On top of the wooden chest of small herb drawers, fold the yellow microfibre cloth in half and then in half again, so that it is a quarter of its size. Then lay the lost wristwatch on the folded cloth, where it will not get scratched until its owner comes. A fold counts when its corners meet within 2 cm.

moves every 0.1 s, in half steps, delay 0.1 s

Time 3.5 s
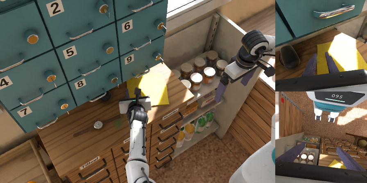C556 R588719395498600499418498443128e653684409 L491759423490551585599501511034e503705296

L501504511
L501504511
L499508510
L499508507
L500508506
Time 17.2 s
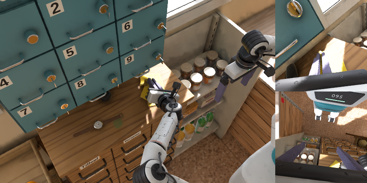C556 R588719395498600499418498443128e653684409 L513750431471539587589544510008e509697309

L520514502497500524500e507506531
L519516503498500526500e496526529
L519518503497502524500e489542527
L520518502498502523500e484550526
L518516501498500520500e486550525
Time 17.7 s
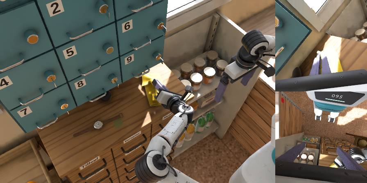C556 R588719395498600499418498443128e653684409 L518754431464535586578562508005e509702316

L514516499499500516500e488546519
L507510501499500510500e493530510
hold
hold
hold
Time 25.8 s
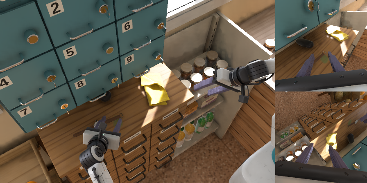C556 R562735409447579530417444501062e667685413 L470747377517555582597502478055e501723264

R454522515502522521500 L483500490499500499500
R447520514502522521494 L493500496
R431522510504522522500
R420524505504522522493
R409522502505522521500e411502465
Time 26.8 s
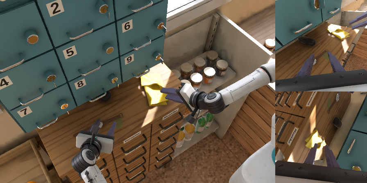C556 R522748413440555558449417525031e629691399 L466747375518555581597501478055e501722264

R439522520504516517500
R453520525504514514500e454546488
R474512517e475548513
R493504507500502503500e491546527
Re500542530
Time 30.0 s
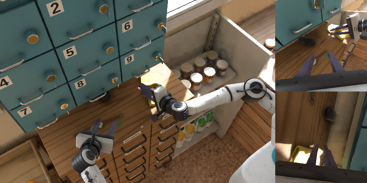C556 R501760429444540572473409530022e612723399 L466747375518555581597501478055e501722264

R496510504499500501500e500516503
R497510503
R499508507
R496508507
R498508509
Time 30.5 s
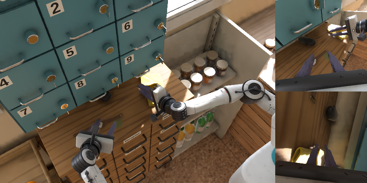C556 R500762431444541572474409531022e611725399 L466747375518555581597501478055e501723264

R498506509
R499504513
R499502513
R499500513
R499500510
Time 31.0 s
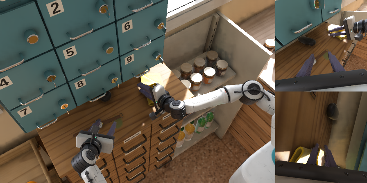C556 R500763434444541572474409531022e611727400 L466747375518555581597501478055e501723264

R499500510
R499498513
R499500513
R501500511
R499500507
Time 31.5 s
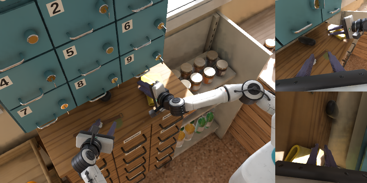C556 R500763437444541572474409531022e612727400 L466747375518555581597501478055e501723264

hold
hold
hold
R504498501
R506496503503500500500
R507496507
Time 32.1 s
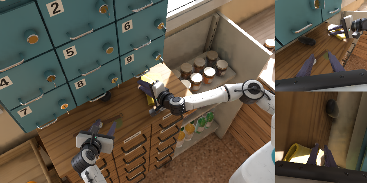C556 R500763438444540572474409531022e612727401 L466747375518555581597501478055e501723264

R506496505500500500490
R506498505
R502500504
hold
hold
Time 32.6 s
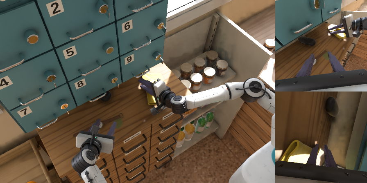C556 R501763439444540572474408530012e613726402 L466747375518555581597501478055e501723264

hold
R500500500500500500488
hold
hold
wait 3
R503494500498502509500
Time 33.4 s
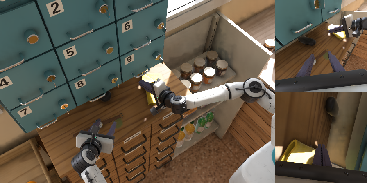C556 R501763439444540572473408530002e613726402 L466747375518555581597501478055e501723264

R504490501494504519500
R504488504491504524500
R502488504491504527500
R502488504491506527500
R504490504490506526500
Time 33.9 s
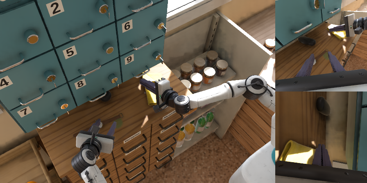C556 R502760440439533572492407537002e616727406 L466747375518555581597501478055e501723264

R506490505488504525500e515500516
R506490505486504525500e516490515
R506490505484504526500e515484513
R506490505484504526500e518484513
R507490507483502525500e518494516
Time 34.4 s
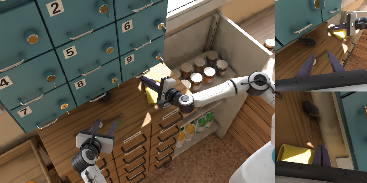C556 R503757441435527571516414548002e620726410 L466747375518555581597501478055e501722264

R507490507481502526500e519496517
R509490508481502526500e521492516
R509492508480502525500e521498516
R509496508478502524500
R509494508476502524500
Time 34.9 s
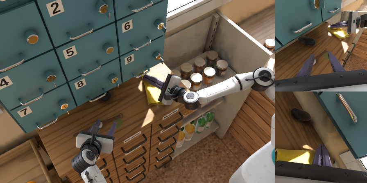C556 R505755443430524567536430562002e625725415 L466747375518555581597501478055e501723264

R510496509476502524500
R510496509476502524500
R509496508474502522500
R509494508474502522500
R510496509473502521500
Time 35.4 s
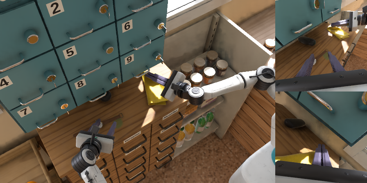C556 R508753445426524563551459575002e633731421 L466747375518555581597501477055e501723264

R510498512473502521500
R510498509473502521500
R512498511473502521500e525516514
R510500509473502521500
R510500509471502520500
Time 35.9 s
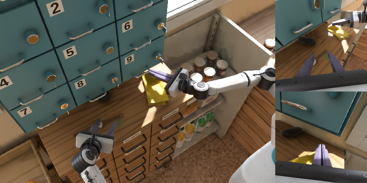C556 R510752447423524558557487581002e638735424 L466747375518555581597501478055e501722264

R510502509471502520500
R510502509470502518500
R512502508470502518500
R510504509468502517500
R510504512470504516500
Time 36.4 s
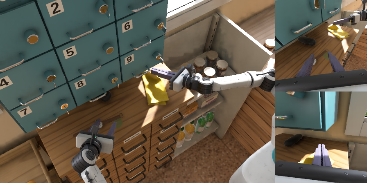C556 R513753450419527552558523578002e644743427 L466747375518555581597501478055e501722264

R509506511468504514500e514510505
R510506509469504513500
R510504509469504513500
R510506507469504513500
R510506509469506513500
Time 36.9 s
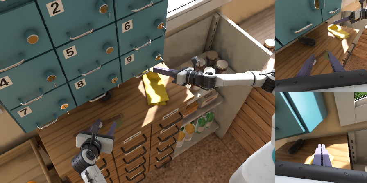C556 R516754452417531547556549566002e647745428 L466747375518555581597501478055e501722264

R510508509469506513500
R510508509469506513500
R509508508471506511500
R507506507472506510500
R509510508471506508500e507506501
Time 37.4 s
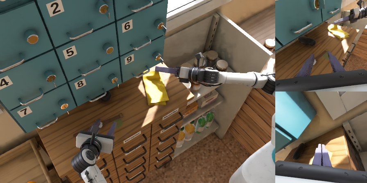C556 R518756454416534543553571546002e650750428 L466747375518555581597501478055e501722264

R510510507471508508500e509506502
R510510507471508508500
R509510505472506507500
R509510505473506506500
R509512505473506506500
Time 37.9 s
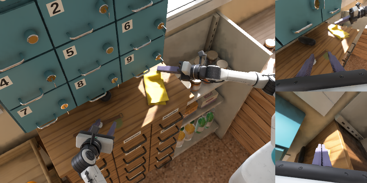C556 R521758456416539538549584522002e652753428 L466747375518555581597501478055e501723264

R506512505475506507500
R504512504476508505500
R506510503476508503500
R506510503478506504500
R504506501486504504500
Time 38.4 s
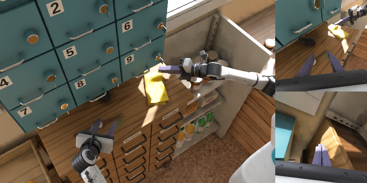C556 R523762457417544534545589496002e653756427 L466747375518555581597501478055e501723264

hold
R500500500
hold
R500500500500500500515
R500498500500500500511
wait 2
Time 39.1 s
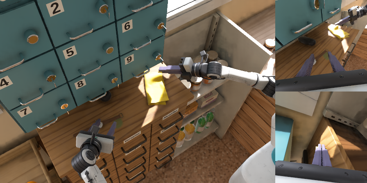C556 R523762457417544533545589494002e653756427 L466747375518555581597501478055e501723264

hold
hold
R501500501
R506496505
R510494512
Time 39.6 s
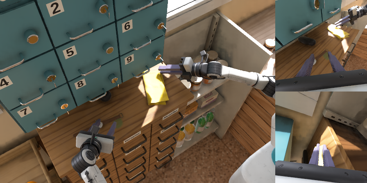C556 R523762457417544533545589494013e653756427 L466747375518555581597501478055e501723264

R515486516501498499500
R516482518501496499505
R513482509506494497500
R507486498510490495504
R504488490514484494500e513480506
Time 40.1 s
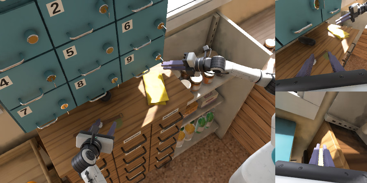C556 R527758460416545532547588499018e656754429 L466747375518555581597501478055e501723264

R505488488517480494500
R506490484520478493500
R509492481521476492500
R509494481522474490500
R509496481524474489504
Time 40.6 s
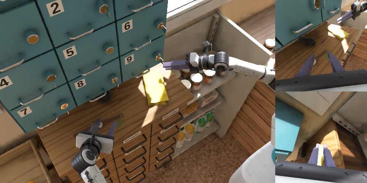C556 R529755456414546521550582527017e660748431 L466747375518555581597501478055e501723264

R510498483525474490500
R510498483522474490505
R509500484521476492500
R506500484518478492500
R506500484518478492500
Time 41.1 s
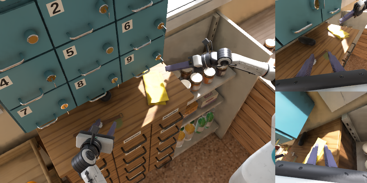C556 R531755451414549513548571552022e662746431 L466747375518555581597501478055e501723264

R506500484518480492500
R506500484518480492505
R506502481518480492500
R505502480517480494497
R505502480517480494500
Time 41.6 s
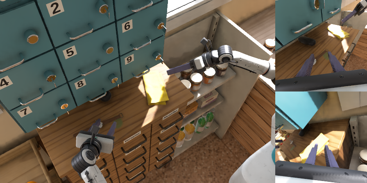C556 R533756446416554504540555573027e662744432 L466747375518555581597501478055e501723264

R505500480518480492500
R505500480518480492509
R502500480518480492500
R502500480517480494500
R502500480517480494500
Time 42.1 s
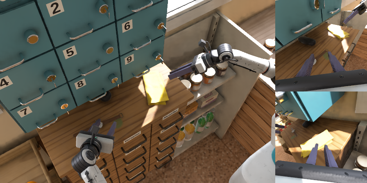C556 R534756441419559499529541587024e660742432 L466747375518555581597501478055e501723264

R505502480518480492500
R503502479518480492500
R502502477518480492500
R500502479518480492500
R500500479518480492505
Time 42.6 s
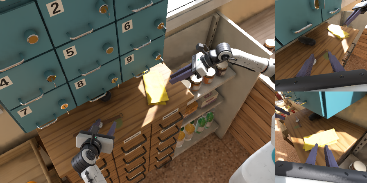C556 R535756435424565495514523596026e657739431 L466747375518555581597501478055e501723264

R500502476518480492500
R500502476517480494503
R502502477517480494500
R502502477518480492504
R500502476518480492500
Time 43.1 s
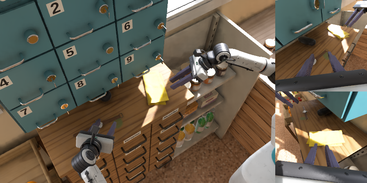C556 R536757429430571492496506600029e654736430 L466747375518555581597501478055e501723264

R499502477517482494500
R499500486510488495500
hold
hold
hold
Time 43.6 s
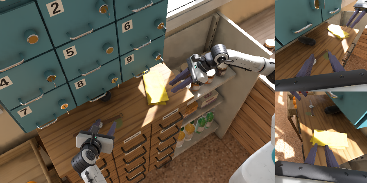C556 R536757425434575492485497599030e651733429 L466747375518555581597501478055e501723264

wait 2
R497502494500504506500
R494502486501508511503
R488504481499510516500
R482506481498512517500
R479512484498514517500
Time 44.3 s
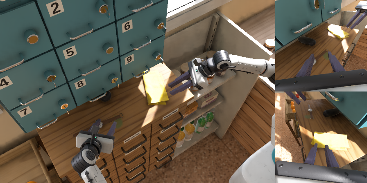C556 R533758422426568497493496600033e654737430 L466747375518555581597501478055e501723264

R480516487499512518495
R481522491501510517500
R484524497499508513500
R490518499499504507500
hold
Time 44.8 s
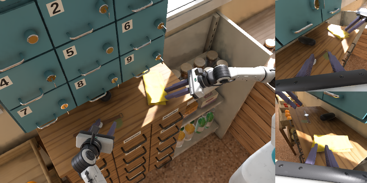C556 R529763420419558503501497600028e656743431 L466747375518555581597501478055e501723264

hold
hold
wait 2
R500502497500496500500
R500506494500490500500
R500510494500490500500
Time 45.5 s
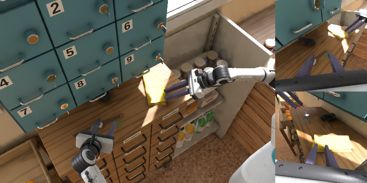C556 R528763419418558501499497600028e656744430 L466747375518555581597501478055e501723264

R501512496500494500500
R501512499
R500512500
R499510501
R500508500
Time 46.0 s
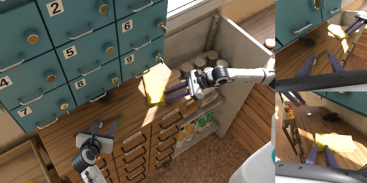C556 R528766419418557498495496600028e657746430 L466747375518555581597501478055e501723264

R500500500
hold
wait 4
R500502500
R500504500
R500506500
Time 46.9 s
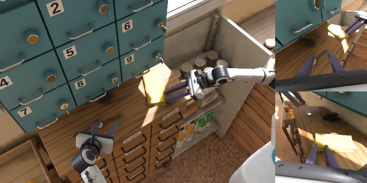C556 R528766419418557498496496600028e657746430 L466747375518555581597501478055e501723264

hold
R500506500499500499493
hold
R500506500499500499493
R500508500
hold
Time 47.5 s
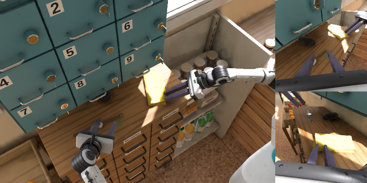C556 R528766419418557498496497600021e657746430 L466747375518555581597501478055e501723264

hold
R500508500499500499495
hold
hold
hold
R500508500500500497495
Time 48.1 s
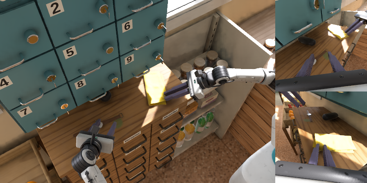C556 R528766419418557498496497600017e657746430 L466747375518555581597501478055e501723264

hold
hold
hold
R501508499499500499496
hold
hold
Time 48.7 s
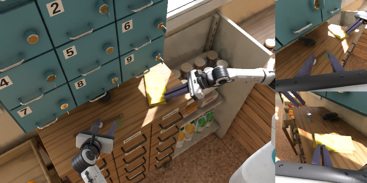C556 R529766419418557498496497600007e657746430 L466747375518555581597501478055e501723264

hold
hold
hold
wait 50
R499500499500498497500
R499494499501498496500
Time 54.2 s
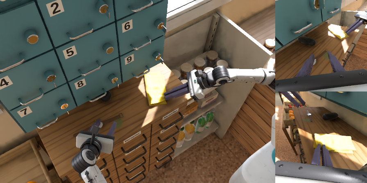C556 R529766419418557498496497600007e657746430 L466747375518555581597501478055e501723264

R497486497501498496495
R496478496
R493474496
R491476498
R494486497
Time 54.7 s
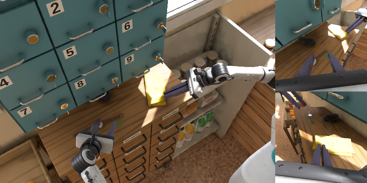C556 R527761418419559497494497600003e654742430 L466747375518555581597501478055e501723264

hold
R500498500
hold
hold
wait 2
R497498497499506501500
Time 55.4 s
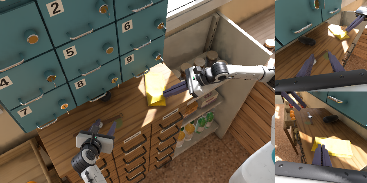C556 R527760418419559497494497600003e654742430 L466747375518555581597501478055e501723264

R495496493500514503500
R495498490500518503500
R497502489500518500500
R497508492500516500500
R498514496500514500500
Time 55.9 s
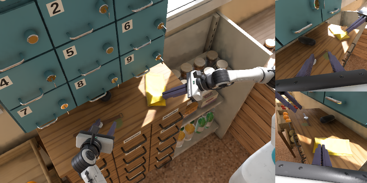C556 R526759416419557508507497600003e652741430 L466747375518555581597501478055e501723264

R500518497
R501516499500504500500
hold
hold
hold
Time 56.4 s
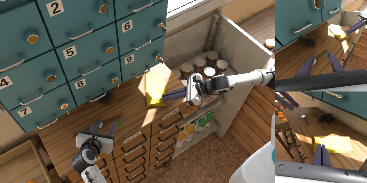C556 R526763415419557512513497599003e651743429 L466747375518555581597501478055e501723264

R499500501
R501500501
R504502501499500499500
R503504503499498499521
hold
hold
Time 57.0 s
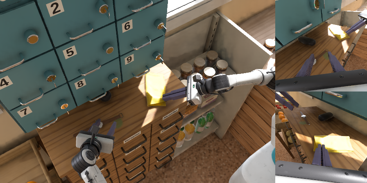C556 R526763416419558511512497599005e652743429 L466747375518555581597501478055e501723264

hold
hold
hold
R501496499500500500504
R501490499
R502482507500500500503
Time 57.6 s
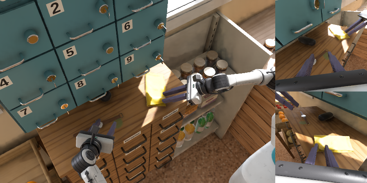C556 R526763416419558511512497599028e652743429 L466747375518555581597501478055e501723264

R499476516
R498474526500500500505
R499478531
R498484538
R494492546
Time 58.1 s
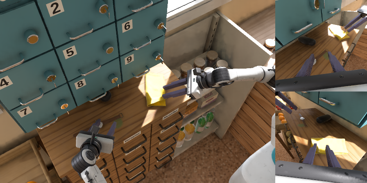C556 R526757422419558511512497599036e652739430 L466747375518555581597501478055e501723264

R490500550500498497504
R487502553
R484502553500496497500
R481504553500494494500
R481504553500494494503
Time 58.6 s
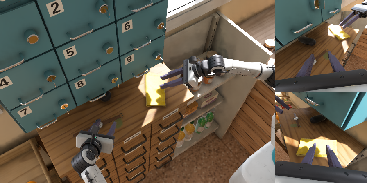C556 R523757434420560509509498600040e650739429 L466747375518555581597501478055e501723264

R480504549500494494500
R481502545500496494500
R485502538501496496500
R490502526501498496500
hold
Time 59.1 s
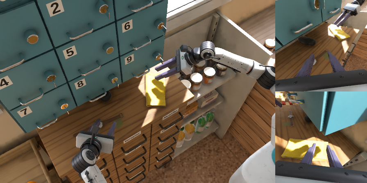C556 R518758447423564504503498600043e640736425 L466747375518555581597501478055e501723264

R497498503501500501504
R499500501501500501500
hold
hold
R500500500500500500497
